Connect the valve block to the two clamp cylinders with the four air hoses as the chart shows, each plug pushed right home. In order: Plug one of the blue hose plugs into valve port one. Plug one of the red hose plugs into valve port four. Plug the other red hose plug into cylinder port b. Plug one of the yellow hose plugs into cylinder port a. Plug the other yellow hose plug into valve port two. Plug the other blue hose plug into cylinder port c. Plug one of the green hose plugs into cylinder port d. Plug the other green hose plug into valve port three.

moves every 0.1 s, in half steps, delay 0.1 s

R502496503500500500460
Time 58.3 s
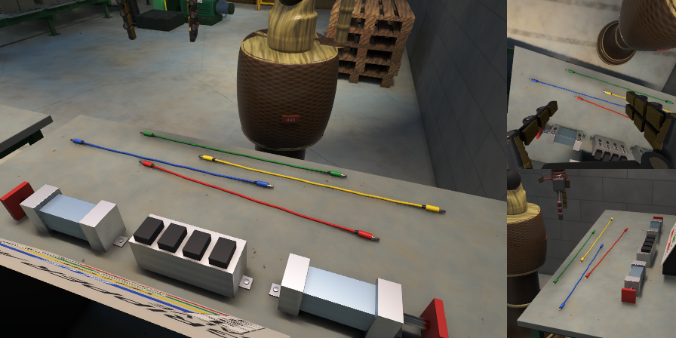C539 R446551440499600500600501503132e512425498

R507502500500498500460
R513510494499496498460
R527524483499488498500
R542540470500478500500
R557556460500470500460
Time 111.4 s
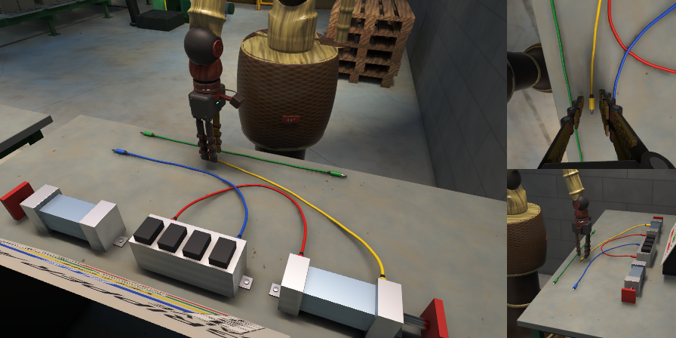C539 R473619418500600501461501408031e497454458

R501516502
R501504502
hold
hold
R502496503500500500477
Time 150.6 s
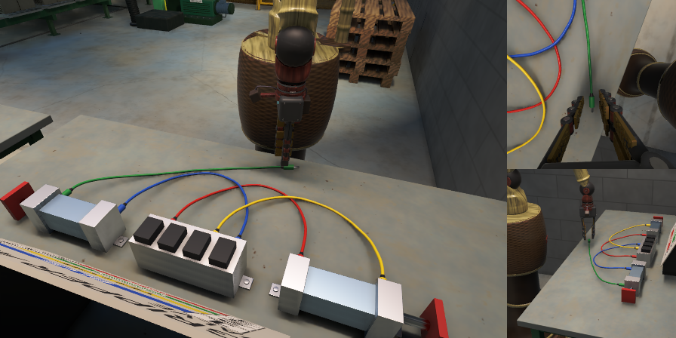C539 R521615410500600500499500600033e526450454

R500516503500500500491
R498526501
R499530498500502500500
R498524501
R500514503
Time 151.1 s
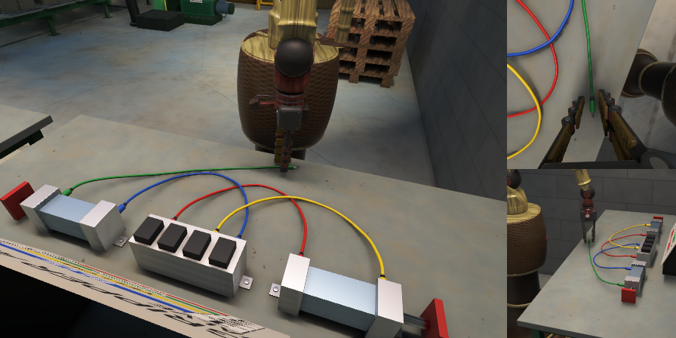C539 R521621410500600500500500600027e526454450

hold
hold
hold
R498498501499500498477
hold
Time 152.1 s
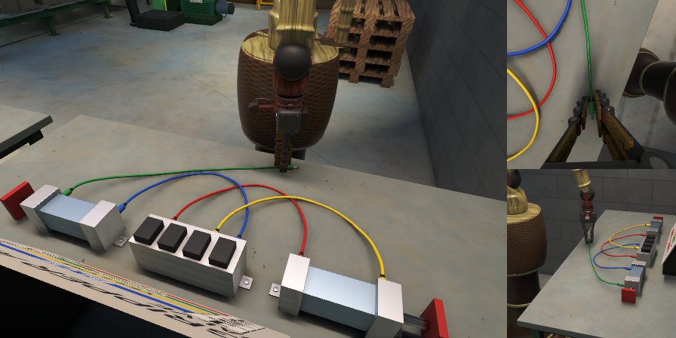C539 R521622410500600500500500600013e525456449

hold
hold
hold
hold
hold
R497486500
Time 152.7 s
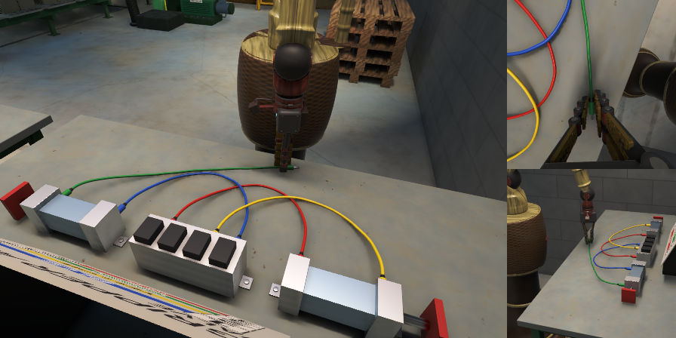C539 R521622410500600500500500600012e525456449

R495472496500504500500
R491454494500520500500
R486444490501536502500
R475440479501548502500
R464442467502556499500
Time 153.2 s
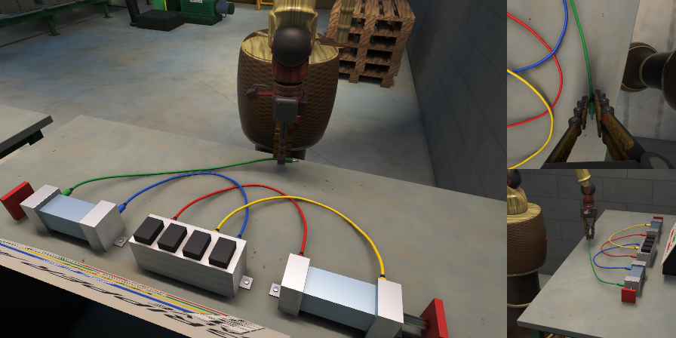C539 R519613408500600499518501598012e525450454

R452458456502560499500
R443474447500560500500
R441490444500558500500
R441496444500558500500
R442498446500560503500
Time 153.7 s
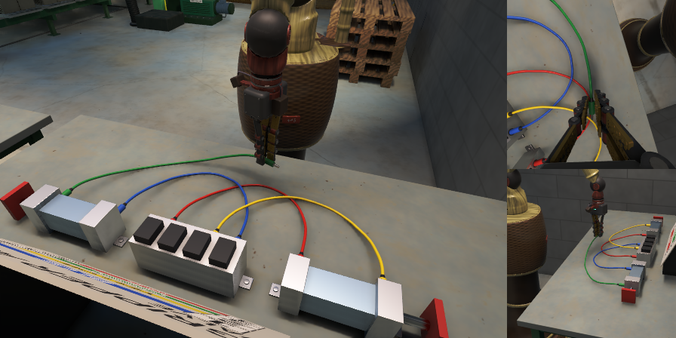C539 R505605395501600500566499575012e519449454

R442496446500560503500
R442496446498558501500
R441496444498558501500
R441498444498560501500
R441498444498560501500
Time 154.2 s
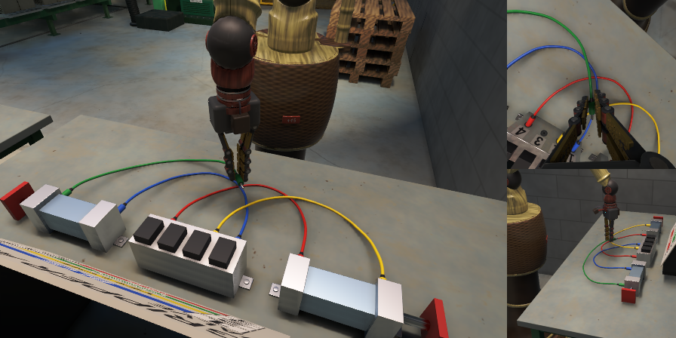C539 R490605380501600500596499529012e511456446

R443500444500558503500
R446504445500556503500
R455514446498554501500
R465524454498546501500
R479528463498528501500
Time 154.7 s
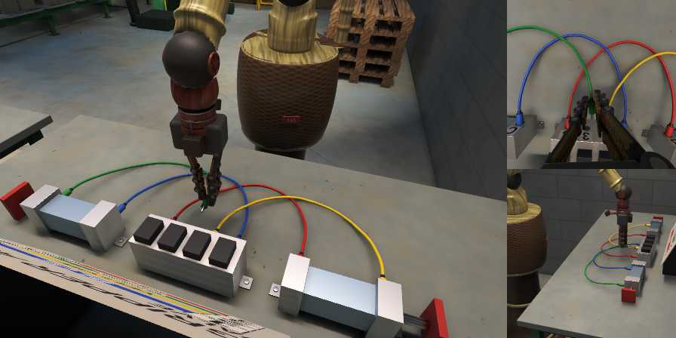C539 R475608364500600500597500477012e503466438

R490528473498512501500
R497518485
R500508493
hold
hold
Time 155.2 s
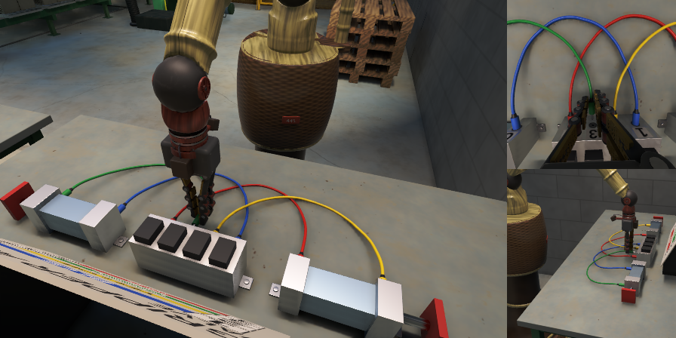C539 R473614359500600500595500469012e501474432

hold
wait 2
R504496502
R505494504
hold
hold
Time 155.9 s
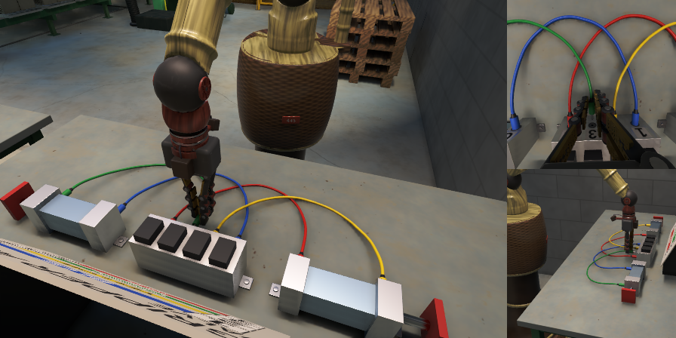C539 R473614359500600500595500469012e501473432

hold
hold
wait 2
R500496497
R499496496
R498496494
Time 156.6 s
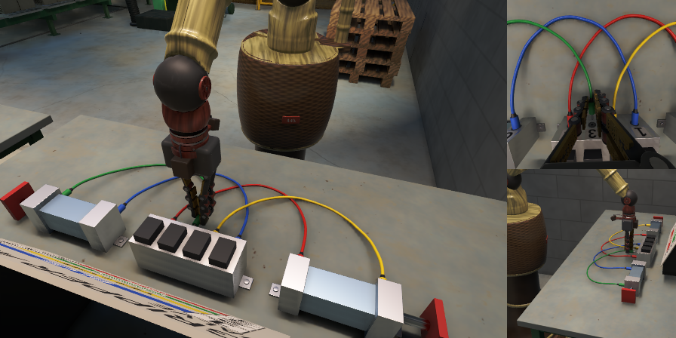C539 R473614358500600500595500469012e501474432

R498496494
R498496494
R498496494
R498496494
R498496494
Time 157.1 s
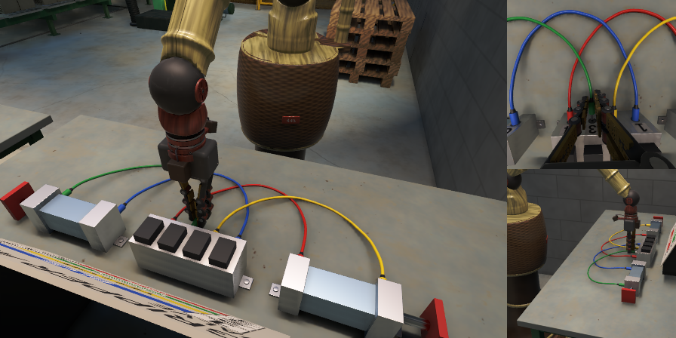C539 R472614356500600500595500469012e500475431

R500496493
R500496493
hold
hold
hold
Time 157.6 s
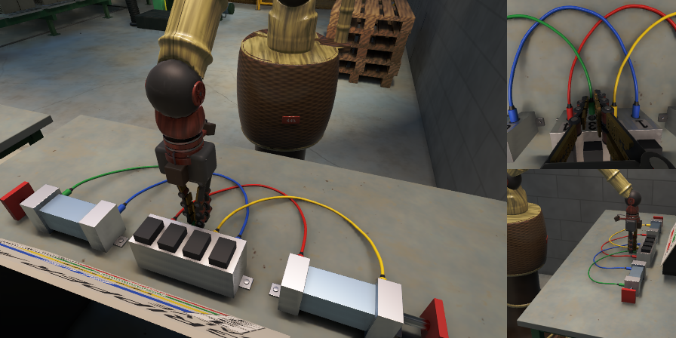C539 R471614354500600500595500469012e500476430

R500494497
R498494494
R497494490
R496494488
R497492485
R496492488
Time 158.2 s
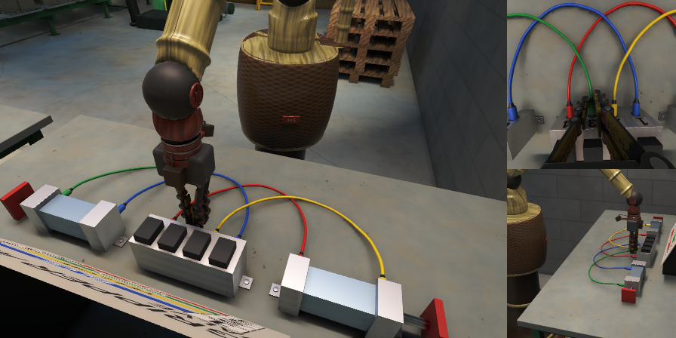C539 R471614353500600501595500469012e500478429

R496492483
R494490482
R494490477
R492488474
R490488473
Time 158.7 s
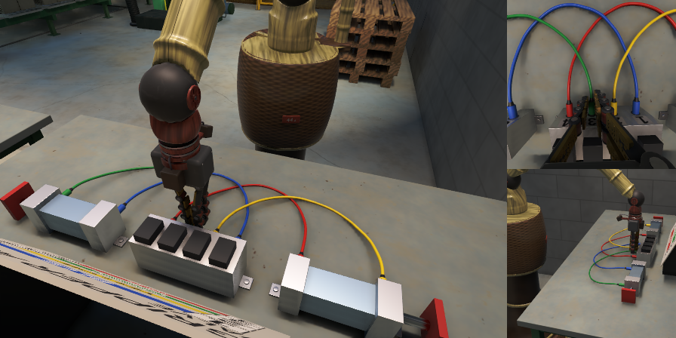C539 R471614352501600502595500469013e499480428

hold
hold
hold
R497492492
R501496502
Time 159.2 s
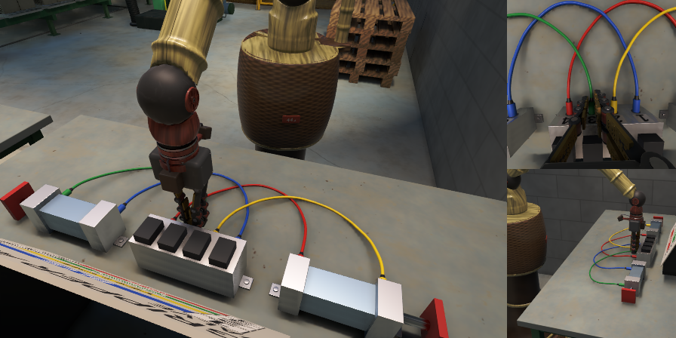C539 R470614351501600503595500469012e499481427

R503496505
R503498508
hold
hold
hold
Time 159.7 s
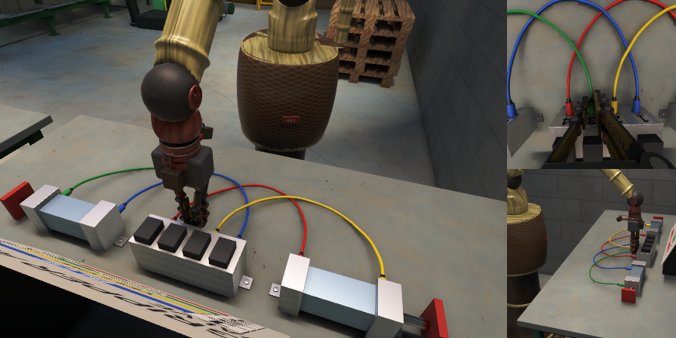C539 R470614351500600500595500469012e500478429

R502494503
R502494499500502500520
hold
hold
R500494500
hold
